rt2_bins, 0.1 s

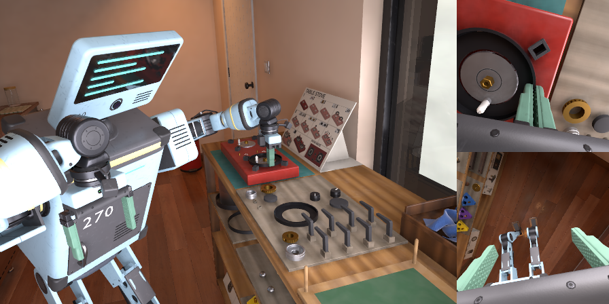R 352 -175 1110, 0 0 -100, 0 -100 0, 110. L 260 597 974, 0 0 -100, 78 -62 0, 3. Base. Camera 929 -491 1479, -59 74 -33, 79 60 -8

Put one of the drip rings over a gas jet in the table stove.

0 128 128 128 128 128 128 0 128 127 127 128 128 128 255 128 128 128
